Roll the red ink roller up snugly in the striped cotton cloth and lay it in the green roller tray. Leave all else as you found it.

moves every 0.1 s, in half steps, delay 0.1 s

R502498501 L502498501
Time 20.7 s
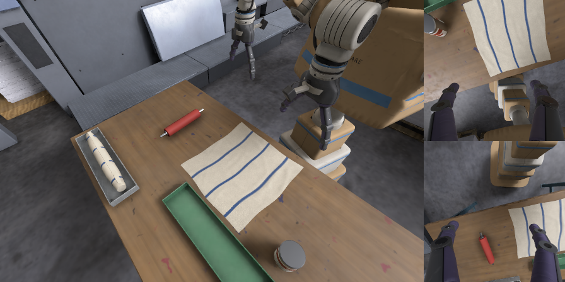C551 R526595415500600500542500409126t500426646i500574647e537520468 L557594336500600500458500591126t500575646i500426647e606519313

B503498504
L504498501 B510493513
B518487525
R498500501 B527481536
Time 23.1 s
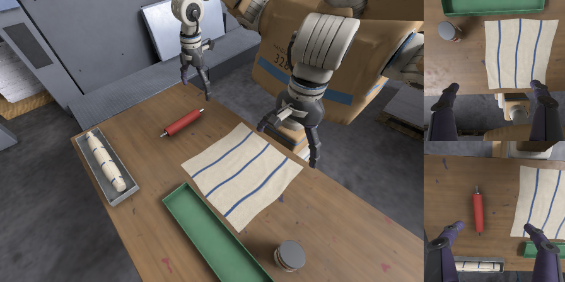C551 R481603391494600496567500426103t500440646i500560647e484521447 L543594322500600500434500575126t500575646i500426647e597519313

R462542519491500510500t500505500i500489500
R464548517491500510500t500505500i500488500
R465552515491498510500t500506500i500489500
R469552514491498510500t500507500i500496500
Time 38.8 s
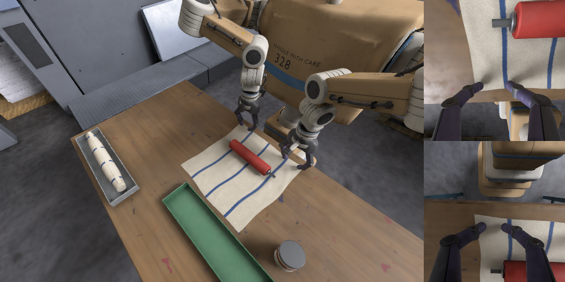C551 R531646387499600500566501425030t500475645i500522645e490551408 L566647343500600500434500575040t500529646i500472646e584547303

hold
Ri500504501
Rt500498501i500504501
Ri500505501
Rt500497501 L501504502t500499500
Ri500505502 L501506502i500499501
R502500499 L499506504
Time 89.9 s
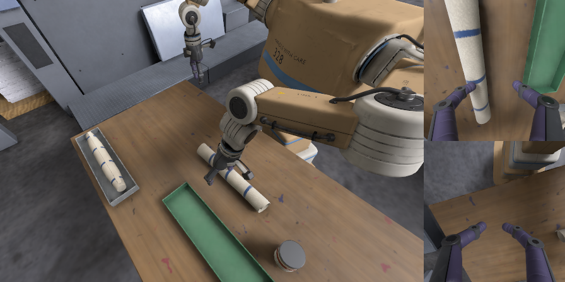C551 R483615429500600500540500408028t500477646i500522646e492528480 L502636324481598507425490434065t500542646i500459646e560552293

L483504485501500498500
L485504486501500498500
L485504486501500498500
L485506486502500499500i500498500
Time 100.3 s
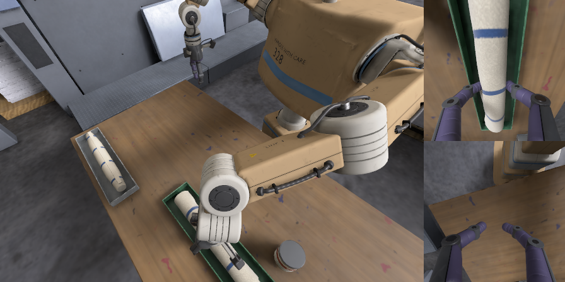C551 R483615429500600500540500408028t500477646i500522646e492528480 L496642282488598513425500434038t500527646i500472647e554560298

hold
hold
hold
L505500505i500540481
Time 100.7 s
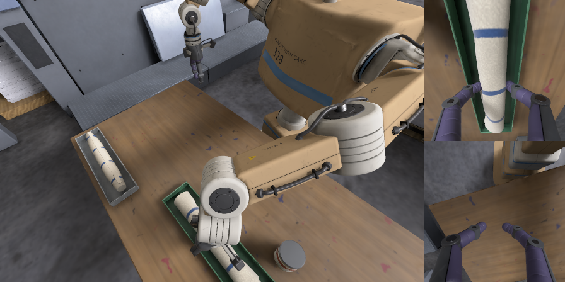C551 R483615429500600500540500408028t500477646i500522646e492528480 L496643282488598513425500434038t500527646i500472647e553560299

Lt500479493i500531488
Lt500493498i500512497
L505498504t500503500i500498500
Lt500505500i500496500
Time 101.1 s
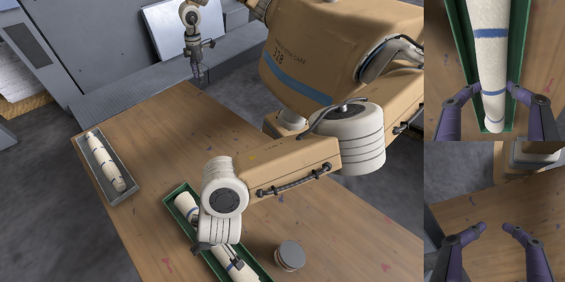C551 R483615429500600500540500408028t500477646i500522646e492528480 L496643282488598513425500434040t500528646i500472647e553560298

Lt500505500
Lt500503500
hold
Lt500499500
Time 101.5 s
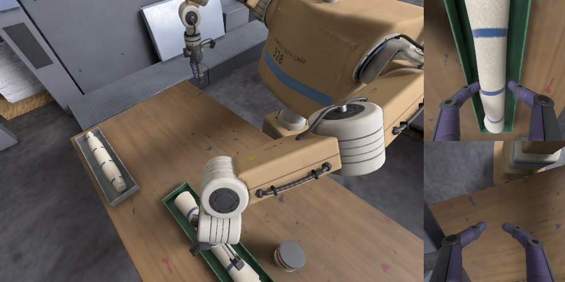C551 R483615429500600500540500408028t500477646i500522646e492528480 L496643282488598513425500434048t500533646i500468647e553560298

hold
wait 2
L505492504
L507488504
L507484504
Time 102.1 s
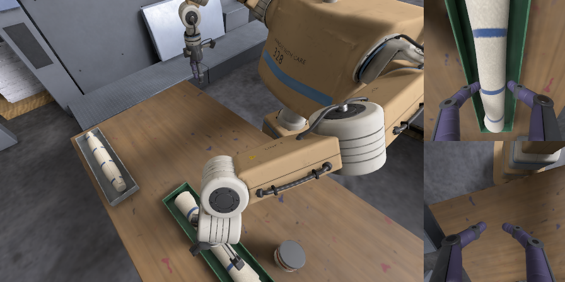C551 R483615429500600500540500408028t500477646i500522646e492528480 L496642282488598513425500434047t500532646i500468647e554560298

L507484504
hold
hold
hold
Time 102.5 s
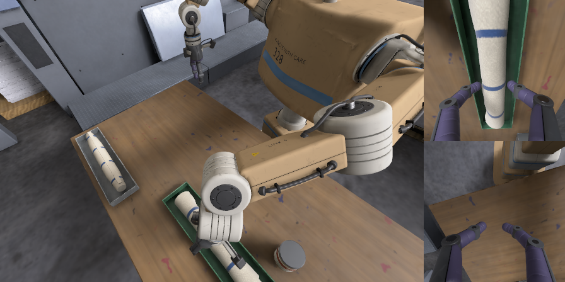C551 R483615429500600500540500408028t500477646i500522646e492528480 L496640283488598513425500434047t500532646i500468647e554558298

L506476502t500512500i500489500
L508456500t500524500i500477500
L510448501t500524500i500476500
L514450502500502500500
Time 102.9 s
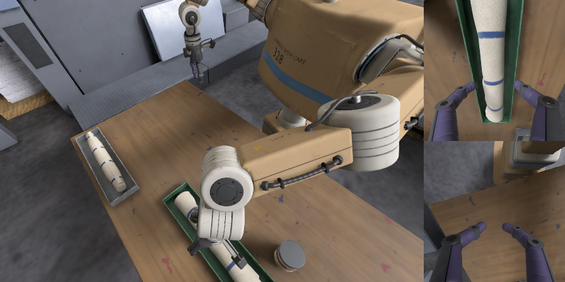C551 R483615429500600500540500408028t500477646i500522646e492528480 L497634282488598513425499434087t500553646i500449648e555554297

L521448506499506498500
L529448508497510497500
L541446511496512499500
L552446514496514499500
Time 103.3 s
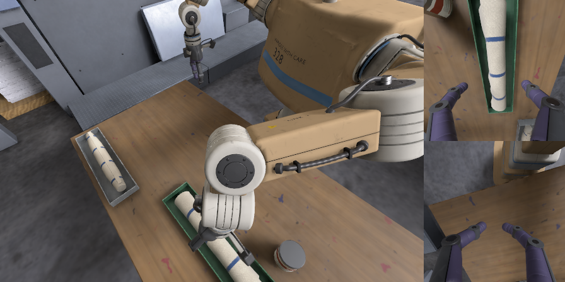C551 R482615429500600500540500408028t500477646i500522646e492528480 L502623283489599511421499439099t500558646i500442647e561546294

L560452516496514499500e552454477
L562456517497516497500e552452483
L564462517497516497500e547462486
L562464517497516497500e545470487
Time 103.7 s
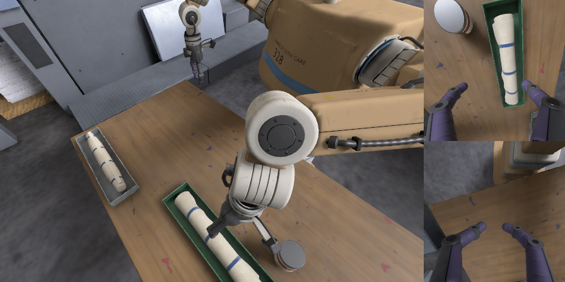C551 R483615429500600500540500408028t500477646i500522646e492528480 L514613286491599509414497448099t500558646i500442647e574536288

L562468517495516495500e541470495
L562468515495516495500e540468496
L564472515497516495500e543476495
L564472515497516495500e544476498
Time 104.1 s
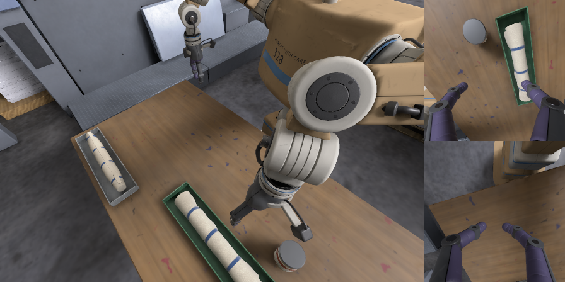C551 R483615429500600500540500408028t500477646i500522646e492528480 L527607289494600506409497459099t500558646i500442647e586530286

L564476515495514496500e543474501
L566478516495514496500e546480500
L564480515497514495500
L562484515497514495500
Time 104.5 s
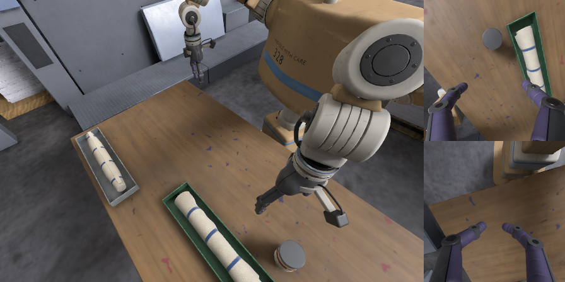C551 R483615429500600500540500408028t500477646i500522646e492528480 L541603292497600503405498469099t500558646i500442647e597526285

L560486514497514497500
L558488514497512497500
L555490513497512495500
L546494513497510495500
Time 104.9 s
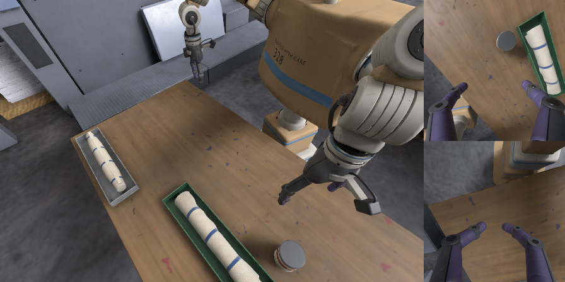C551 R483615429500600500540500408028t500477646i500522646e492528480 L553601294499600500402499478099t500558646i500442647e607527283

L529496508499506498500
hold
hold
hold
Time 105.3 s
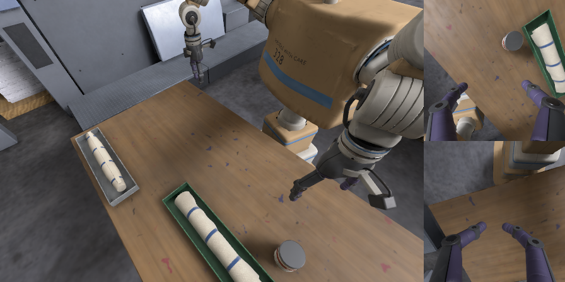C551 R483615429500600500540500408028t500477646i500522646e492528480 L557601295500600500402500481099t500558646i500442647e609528283

hold
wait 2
L499496502
hold
hold
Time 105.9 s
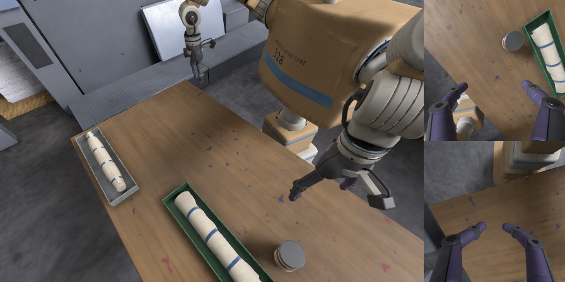C551 R483615429500600500540500408028t500477646i500522646e492528480 L556601295500600500402500480099t500558646i500442647e609527283

hold
hold
hold
hold
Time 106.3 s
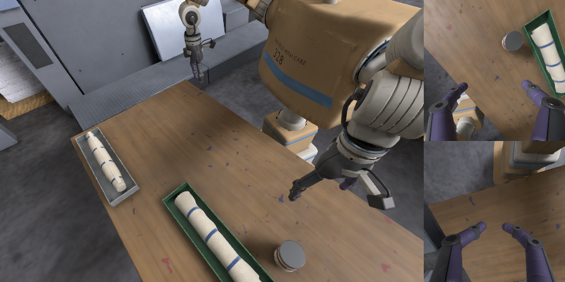C551 R483615429500600500540500408028t500477646i500522646e492528480 L556601295500600500402500481099t500558646i500442647e609527283

hold
hold
hold
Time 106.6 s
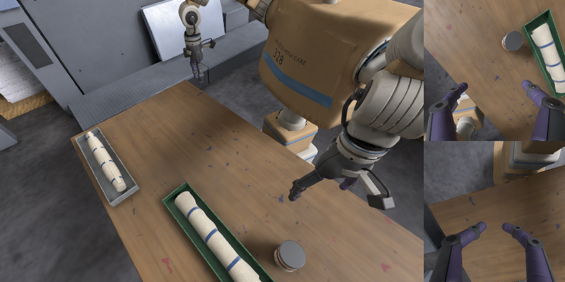C551 R483615429500600500540500408028t500477646i500522646e492528480 L556601295500600500402500480099t500558646i500442647e609527283

hold
hold
hold
hold
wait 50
done
